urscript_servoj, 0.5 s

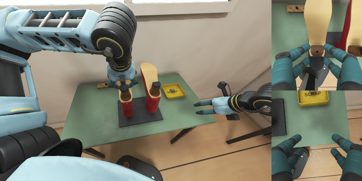R joints 89 73 -83 129 -100 73 -57, 457 -214 913, 38 18 -91, 42 -91 0, 64, tips 19 -40 131, 19 40 131, -19 41 131, -19 -40 131. L joints 129 48 -93 132 -76 102 21, 367 167 1044, 37 21 -91, 49 -87 0, 27, tips 19 22 131, 19 -21 131, -19 -23 131, -19 23 131. Torso joints 598. Base. Head 20 48. Camera 127 26 1297, 63 23 -74, 34 -94 0
servoj([1.5490, 1.2709, -1.4533, 2.2498, -1.7467, 1.2759, -0.9984]) # right
rq_move(109) # right
set_thumb([0.019, -0.040, 0.131]) # right
set_index([0.019, 0.040, 0.131]) # right
set_middle([-0.019, 0.041, 0.131]) # right
set_ring([-0.019, -0.040, 0.131]) # right
servoj([2.2551, 0.8380, -1.6172, 2.3019, -1.3284, 1.7745, 0.3639]) # left
rq_move(194) # left
set_thumb([0.019, 0.022, 0.131]) # left
set_index([0.019, -0.021, 0.131]) # left
set_middle([-0.019, -0.023, 0.131]) # left
set_ring([-0.019, 0.023, 0.131]) # left
set_torso([0.598])
set_base([0.000, 0.000, 0.0000])
set_head([0.3458, 0.8378])

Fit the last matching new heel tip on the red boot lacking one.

rq_move(108) # right
set_middle([-0.019, 0.042, 0.131]) # right
servoj([2.2295, 0.8567, -1.6409, 2.2838, -1.3780, 1.7624, 0.3241]) # left
rq_move(193) # left
set_index([0.019, -0.022, 0.131]) # left
set_middle([-0.019, 0.003, 0.120]) # left
set_ring([-0.019, -0.003, 0.121]) # left
set_base([0.000, 0.000, -0.0003])
